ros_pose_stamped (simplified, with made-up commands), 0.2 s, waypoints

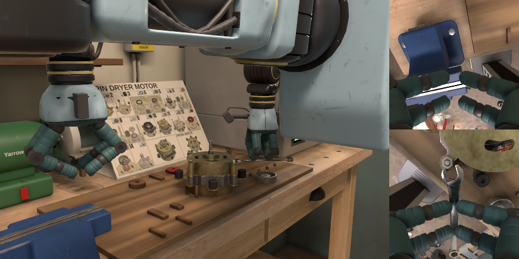R 290 -119 91, 0 0 -100, 70 -72 0, 3, tips 19 -9 109, 19 10 110, -19 8 109, -19 -9 109. L 304 338 163, 0 0 -100, -25 -97 0, 10, tips 19 13 109, 19 -13 109, -19 -13 109, -19 13 109. Base. Camera -135 573 318, 67 -72 -18, -74 -68 0
right_pose: {position: {x: 0.2899, y: -0.1186, z: 0.0912}, orientation: {x: 0.927, y: 0.376, z: -0.002, w: 0.001}}
right_gripper: {position: 0.0030}
right_thumb: {thumb_x: 0.0186, thumb_y: -0.0095, thumb_z: 0.1086}
right_index: {index_x: 0.0186, index_y: 0.0097, index_z: 0.1095}
right_middle: {middle_x: -0.0186, middle_y: 0.0085, middle_z: 0.1091}
right_ring: {ring_x: -0.0186, ring_y: -0.0089, ring_z: 0.1089}
left_pose: {position: {x: 0.3043, y: 0.3384, z: 0.1631}, orientation: {x: 0.992, y: -0.128, z: 0.001, w: 0.002}}
left_gripper: {position: 0.0097}
left_thumb: {thumb_x: 0.0185, thumb_y: 0.0130, thumb_z: 0.1088}
left_index: {index_x: 0.0186, index_y: -0.0129, index_z: 0.1094}
left_middle: {middle_x: -0.0186, middle_y: -0.0126, middle_z: 0.1090}
left_ring: {ring_x: -0.0186, ring_y: 0.0131, ring_z: 0.1092}
base: {forward: 0.0000, left: 0.0000, turn_left: 0.000}

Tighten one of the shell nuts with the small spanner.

right_pose: {position: {x: 0.2897, y: -0.1178, z: 0.0922}, orientation: {x: 0.927, y: 0.376, z: -0.002, w: 0.001}}
right_gripper: {position: 0.0000}
right_thumb: {thumb_x: 0.0186, thumb_y: -0.0035, thumb_z: 0.1047}
right_index: {index_x: 0.0186, index_y: 0.0023, index_z: 0.1042}
right_middle: {middle_x: -0.0186, middle_y: -0.0007, middle_z: 0.1010}
right_ring: {ring_x: -0.0186, ring_y: -0.0003, ring_z: 0.1021}
left_pose: {position: {x: 0.3042, y: 0.3383, z: 0.1632}, orientation: {x: 0.992, y: -0.128, z: 0.001, w: 0.001}}
left_gripper: {position: 0.0094}
left_thumb: {thumb_x: 0.0185, thumb_y: 0.0130, thumb_z: 0.1089}
left_index: {index_x: 0.0186, index_y: -0.0132, index_z: 0.1098}
left_middle: {middle_x: -0.0186, middle_y: -0.0120, middle_z: 0.1084}
left_ring: {ring_x: -0.0186, ring_y: 0.0126, ring_z: 0.1089}
base: {forward: 0.0000, left: 0.0001, turn_left: 0.000}
